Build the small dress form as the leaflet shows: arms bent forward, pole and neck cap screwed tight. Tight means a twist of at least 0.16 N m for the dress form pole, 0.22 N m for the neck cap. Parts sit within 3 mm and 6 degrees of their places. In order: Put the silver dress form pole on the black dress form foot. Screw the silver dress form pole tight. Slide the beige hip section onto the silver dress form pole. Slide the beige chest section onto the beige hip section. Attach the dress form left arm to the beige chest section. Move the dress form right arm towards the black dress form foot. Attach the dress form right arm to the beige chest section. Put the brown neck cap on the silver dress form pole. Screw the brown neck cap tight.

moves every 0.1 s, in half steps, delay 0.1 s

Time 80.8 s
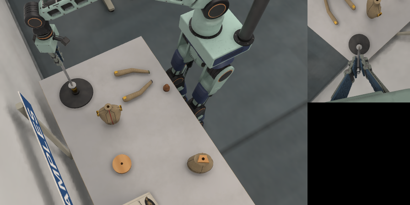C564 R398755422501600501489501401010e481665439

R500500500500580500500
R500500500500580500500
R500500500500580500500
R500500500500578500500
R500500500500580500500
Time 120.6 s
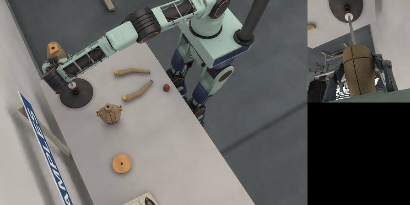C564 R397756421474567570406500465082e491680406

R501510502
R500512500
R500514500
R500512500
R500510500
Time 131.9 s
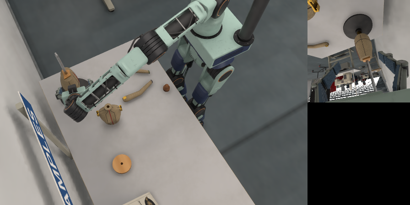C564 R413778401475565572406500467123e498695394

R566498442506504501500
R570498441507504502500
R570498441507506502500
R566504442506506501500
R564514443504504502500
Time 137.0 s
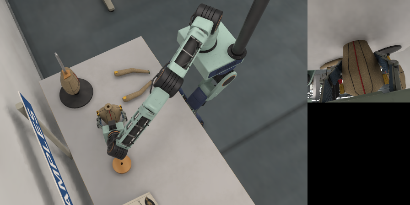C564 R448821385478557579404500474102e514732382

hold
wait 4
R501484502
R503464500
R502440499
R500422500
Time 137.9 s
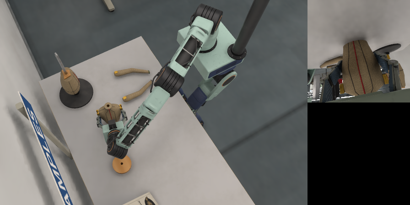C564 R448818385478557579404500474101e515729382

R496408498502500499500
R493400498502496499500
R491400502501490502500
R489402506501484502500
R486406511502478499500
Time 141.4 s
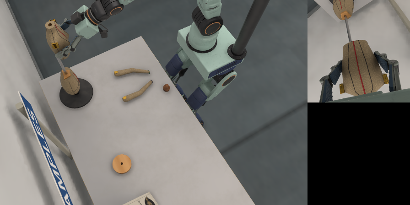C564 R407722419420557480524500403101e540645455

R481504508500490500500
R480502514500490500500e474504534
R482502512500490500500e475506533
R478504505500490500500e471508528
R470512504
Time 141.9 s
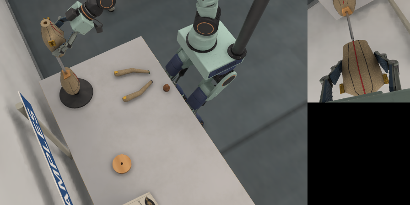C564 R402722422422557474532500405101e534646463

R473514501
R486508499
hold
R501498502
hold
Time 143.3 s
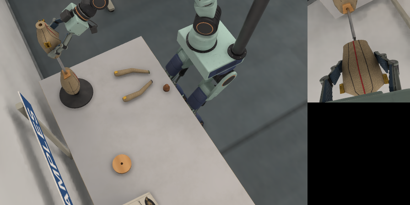C564 R397725422423557472535500406101e527648465

R503506497
R504506499
hold
R500500500
hold
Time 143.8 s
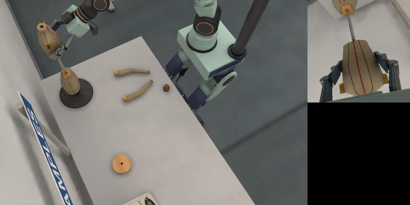C564 R398727421423557472535500406101e527649465

R500500500
hold
R500502500
R500504500
R500506500
R500506500
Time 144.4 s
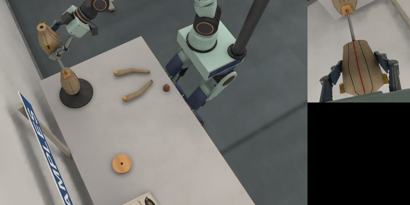C564 R398728421423557472535500406101e527649465

R502506499
R502506499
R500504500
R500504500
R500504500
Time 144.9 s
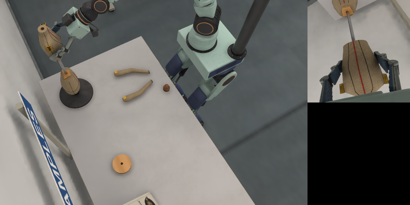C564 R398730421423557472535500406101e526649465

R503506500
R501506502
R501504502
R498504501
R500506500
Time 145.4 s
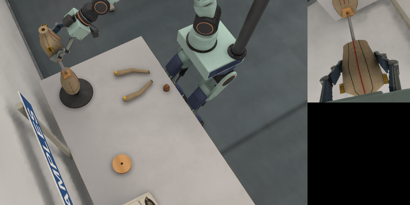C564 R398731421423557472535500406101e525649466

R500508500
R500508500
R500506500
R500504500
R500504500
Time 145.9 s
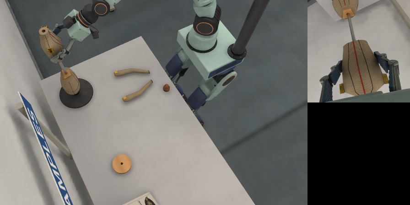C564 R397733421423557472535500406101e524650466

R500506500
R500506500
R500504500
R500504500
R502506499
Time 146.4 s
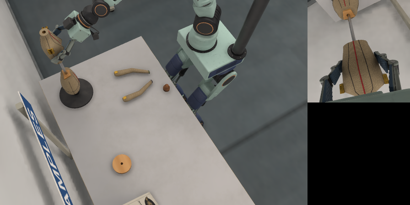C564 R397735421423557472535500406101e523650466

R502506499
R500508500
R498506501
R500506500
R500506500
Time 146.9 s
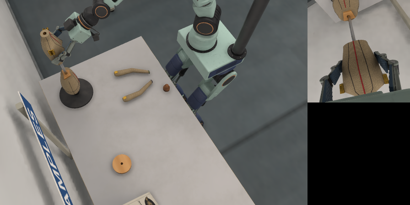C564 R397736421423557472535500406101e522651466

R500506500
R500504500
R500504500
R500506500
R500508500
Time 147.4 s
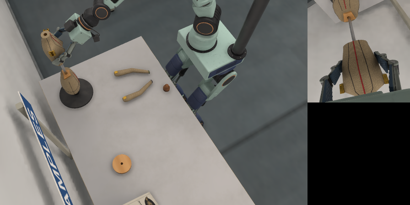C564 R397738421423557472535500406101e521651467

R500506500
R502506499
R502506499
R502506499
R500506500
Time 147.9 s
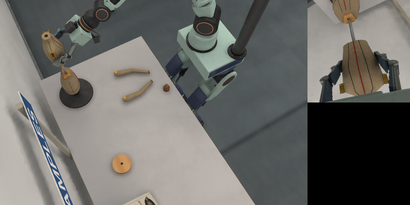C564 R398740421423557472535500406101e520652467

R500506500
R500506500
R501504502
hold
R500500500
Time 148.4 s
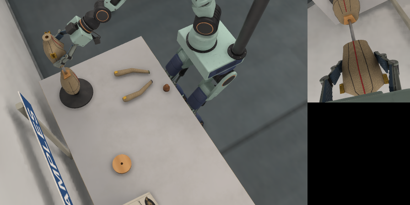C564 R398742421423557472535500406101e519652467

hold
hold
hold
R501504502
R501508502
R500512500
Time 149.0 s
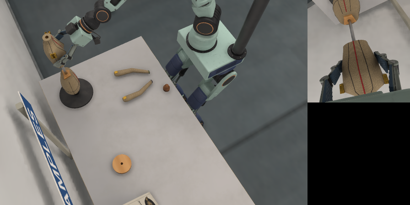C564 R398742421423557472535500406101e519652467

R500512500
R500510500
R500510500
R500510500
R500512500
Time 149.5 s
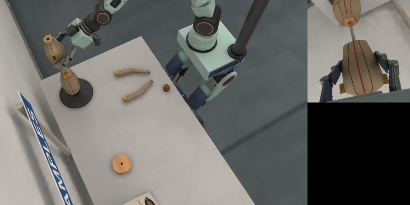C564 R398745421423557472535500406101e517653468

R500512500
R500512500
R503512500
R503512500
R500510500
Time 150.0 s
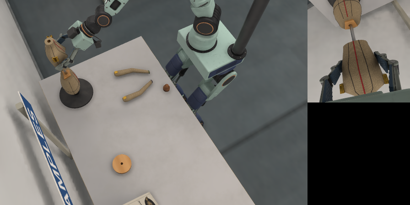C564 R398749421423557472535500406101e515654468

R498510501
R498510501
R500510500
R500510500
R500510500
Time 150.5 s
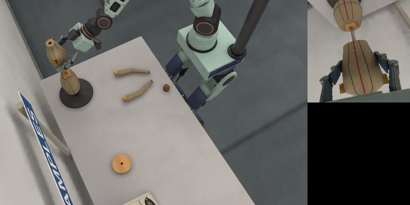C564 R397752422423557472535500406101e513655469

R500510500
R500510500
R500512500
R500510500
R500510500
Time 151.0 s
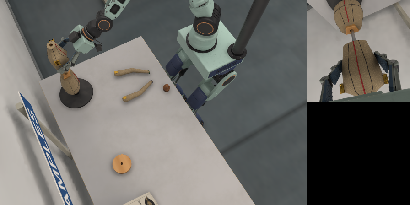C564 R397755422423557472535500406101e511657469

R500510500
R502512499
R502510499
R500510500
R500512500
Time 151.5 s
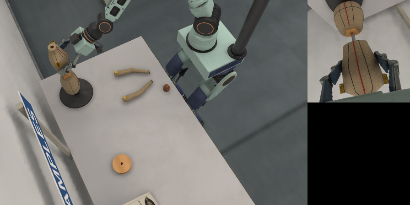C564 R397758421423557472535500406101e509658469

R500512500
R500510500
R500512500
R500512500
R500512500
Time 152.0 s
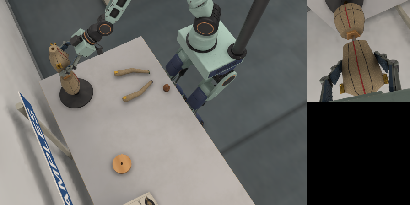C564 R397761422423557472535500406101e507659470

R498512501
R498510501
R498510501
R498512501
R500512500
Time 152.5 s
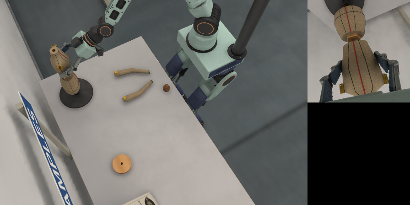C564 R397764422423557472535500406101e505661470

R500510500
R500510500
R500510500
R500510500
R500506500
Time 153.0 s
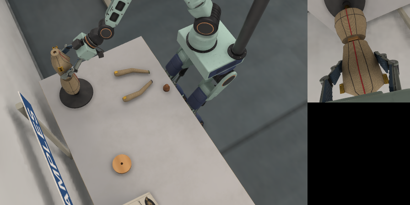C564 R397767422423557472535500406101e503662471

hold
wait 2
R501500502
R501502502
R501504502
R501504502
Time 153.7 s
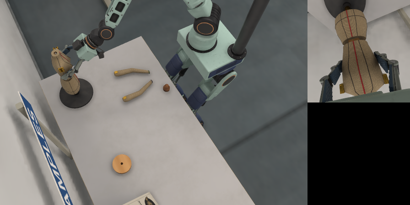C564 R398769422423557472535500406101e502663471

R501504502
R500504500
R500506500
R500504500
R500504500
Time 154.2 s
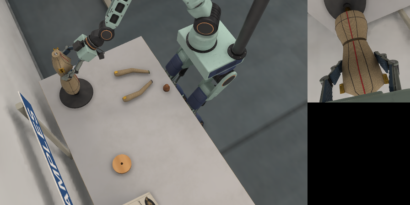C564 R397770422423557472535500406101e501664471

R502506499
R502506499
R502506499
R500504500
R500504500
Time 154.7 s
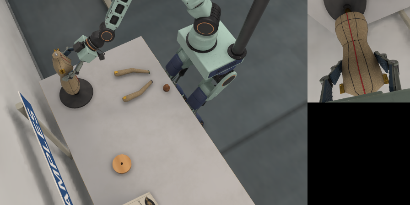C564 R398772422423557472535500406101e500665471

R500504500
R500506500
R500508500
R500512500
R500500500
hold
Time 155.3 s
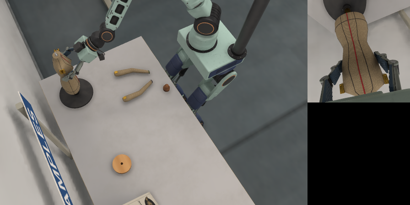C564 R398772422423557471535500406102e500665471

hold
hold
hold
hold
R500500500500500500531
R500502500
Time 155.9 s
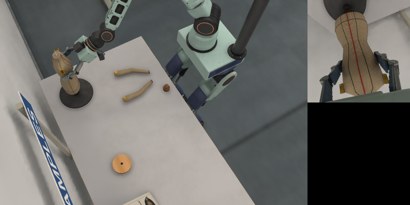C564 R398772422423557472535500406102e500665471

hold
hold
hold
hold
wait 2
R520496509
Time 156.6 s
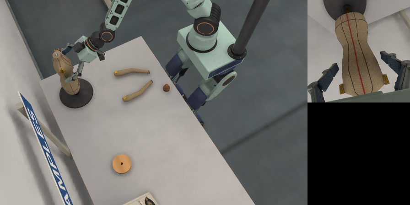C564 R398772422423557472535500406133e500665471

R539494517
R549492519
R548494518
R548494515
R549494517
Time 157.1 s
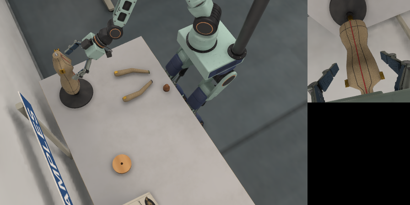C564 R407771425423557472535500406133e506661473

R548494518
R544494516
R527496511
hold
hold
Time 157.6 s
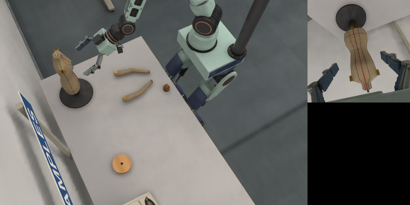C564 R419769430423557472535500406133e514656475

hold
R504502499503494497460
R512504498507488497460
R516508497509482495460
R520510496512476493460
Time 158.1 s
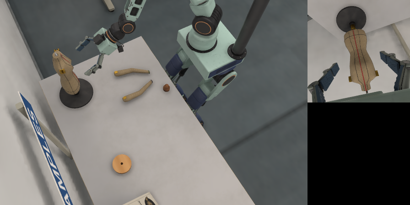C564 R420769429425559470539502408127e515655476

R523512494515472490460
R526510491517470489460
R529512492517468489469
R527512496517466489500
R527510496517466489500
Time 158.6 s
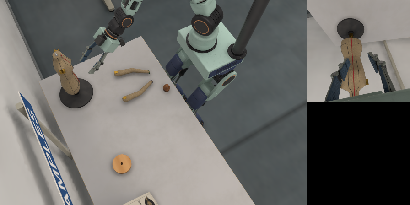C564 R426772427439570461561510422057e517656483

R529510495517468489500
R531508493518468491500
R530510496517468489500
R529512497517468489500e486526534
R527512496517468489500
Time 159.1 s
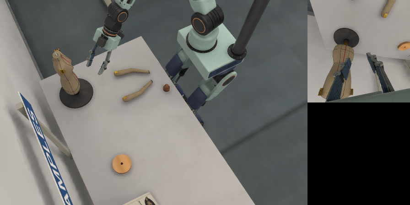C564 R435775426460582458583514446056e516662497

R529512492517466489500
R527512496515466490500
R527512496514466491500
R529512495514466491500
R526512494515466490500
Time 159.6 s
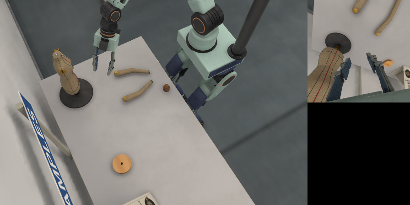C564 R442778425480590462597511477056e511668502

R526512491514464491500
R525512490512464493500
R525514493511464494500
R522514492508464494500
R522512492506464495500
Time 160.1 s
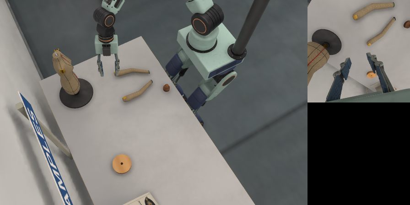C564 R449781423498595470599505511056e504674502

R523512494506462495500
R522512492506462495500
R518514493506464495500
R517516492505462496500
R517516492502462496500e469534497
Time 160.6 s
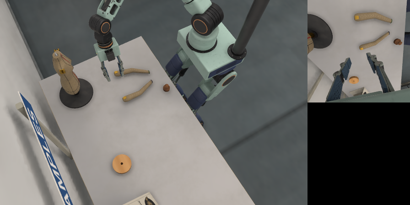C564 R455785421512597477589499545056e496681500

R517516492501462494500
R515516493499462496500
R515518493500462497500
R516518495500464497500
R515516493499464496500
